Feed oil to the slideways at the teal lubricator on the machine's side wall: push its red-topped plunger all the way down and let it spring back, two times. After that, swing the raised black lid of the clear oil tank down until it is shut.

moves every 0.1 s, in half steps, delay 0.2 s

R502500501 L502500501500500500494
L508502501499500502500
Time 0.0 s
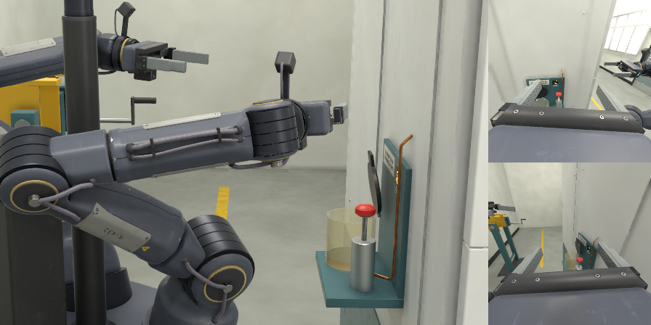C514 R524563568529507595595488472110e431570502 L477553637595507468468501405110e353562622

L518508498501498504478
L535516495502496511500
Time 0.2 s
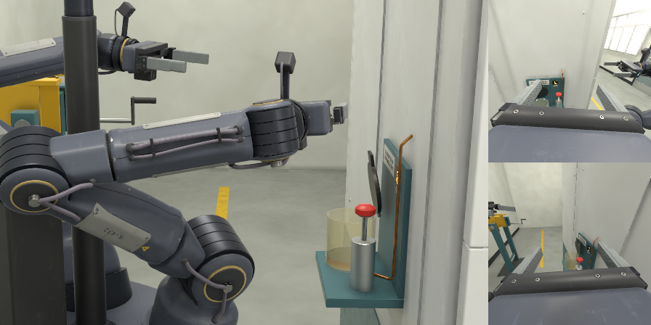C514 R524563568529507595595488472110e431570502 L478553637595507468468501405109e353562622

L556526492502494518475
L573534489503492522500
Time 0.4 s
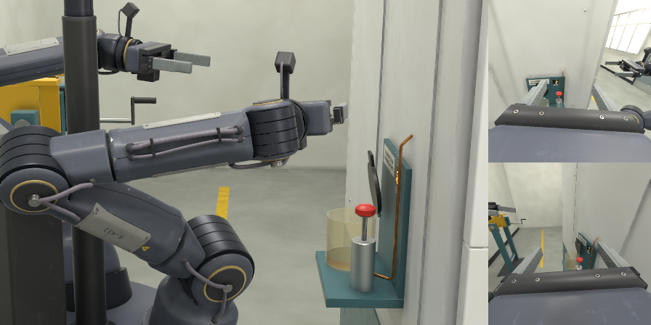C514 R524563568529507595595488472110e431570502 L480554637595510469469500405088e354561623

L587542487504490527468
L594544485504490527500
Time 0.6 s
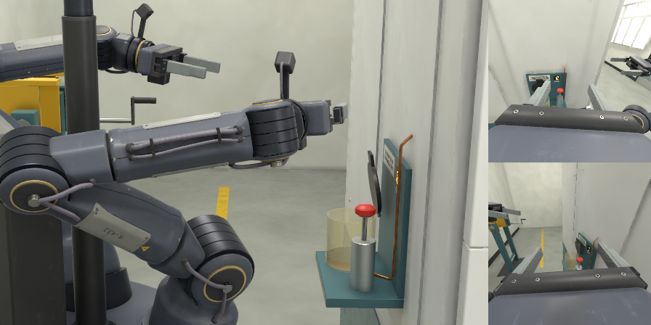C514 R524563568529507595595488472110e431570502 L487558635594517472472499404067e358557623

L596546486503490528467
L596548486503490528500
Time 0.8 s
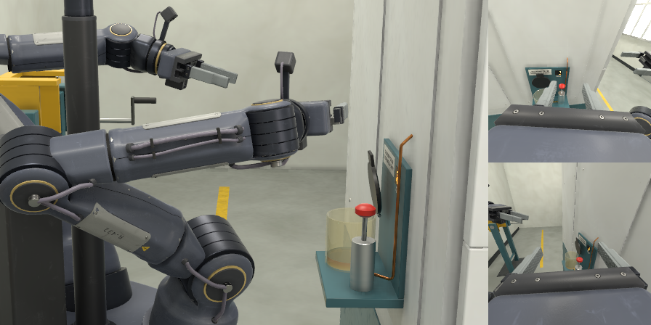C514 R524563568529507595595488472110e431570502 L497563634593528476475498403044e366551624

L591546487503490528472
L569536490503492522500
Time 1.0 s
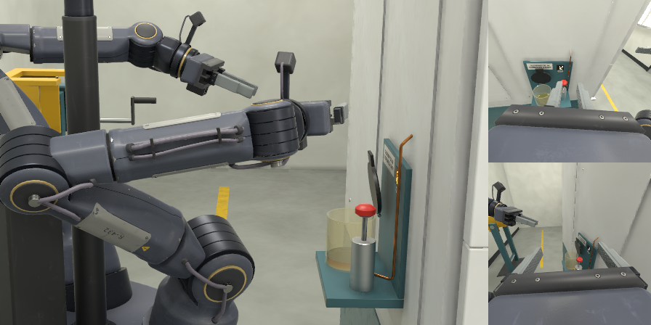C514 R524563568529507595595488472110e431570502 L508568632590538479479496402021e376544627

L542522495502494511500
L522512497502496507500
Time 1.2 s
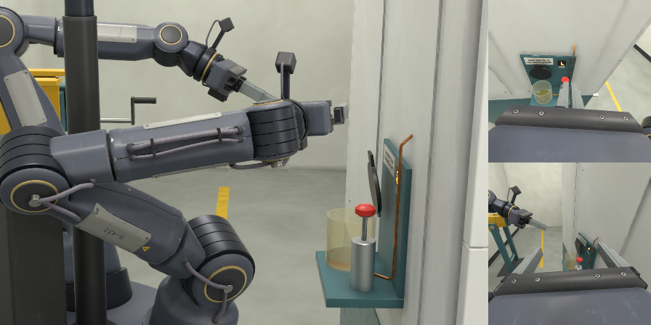C514 R524563568529507595595488472110e431570502 L517573631586548483483495402000e387540632

L516508497502496507500
L518510498
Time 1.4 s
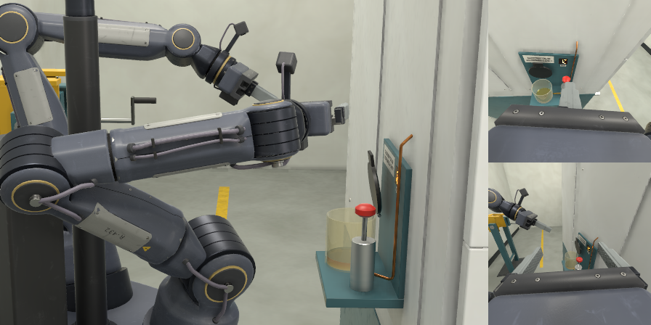C514 R524563568529507595595488472110e431570502 L521575630585551485485496401000e393539635

L520510498501498504500
L518510498500498506500
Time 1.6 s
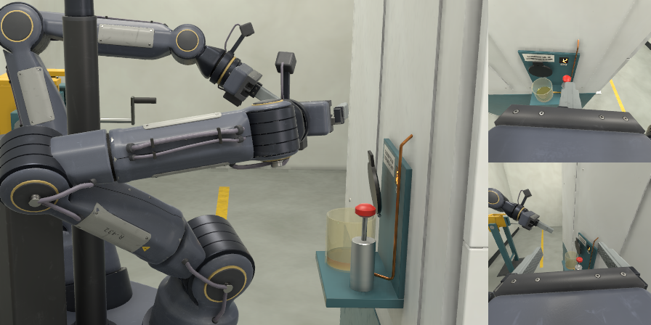C514 R524563568529507595595488472110e431570502 L523576630584553486486496401000e395538637

L518510498500498506500
L518510498500498506500e527496503
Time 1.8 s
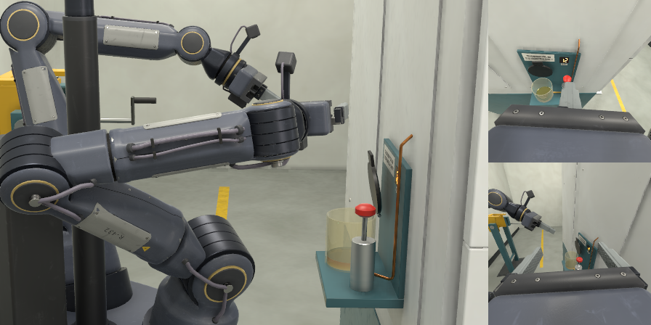C514 R524563568529507595595488472110e431570502 L525577630583555487487496401000e398538639

L520512496502498507500e529492491
L525516494501498509500e536490481
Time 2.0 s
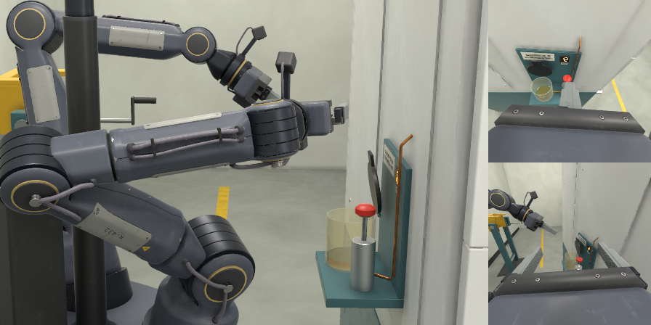C514 R524563568529507595595488472110e431570502 L527578630581557487488495401000e401538641

L529520495501496509500e541488478
L529518495503496510500e541490478
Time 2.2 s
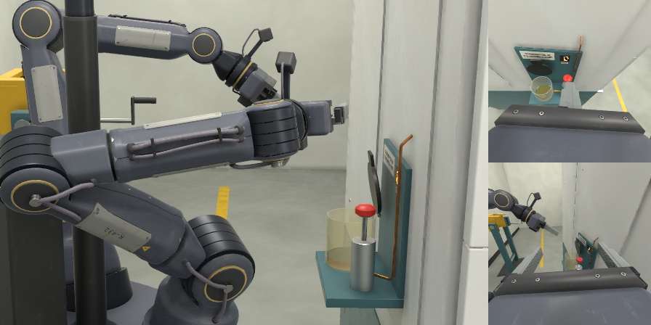C514 R524563568529507595595488472110e431570502 L529580629580559488489495401000e404537640

L528518497503496510500e544492477
L529518495501496509500e542494476
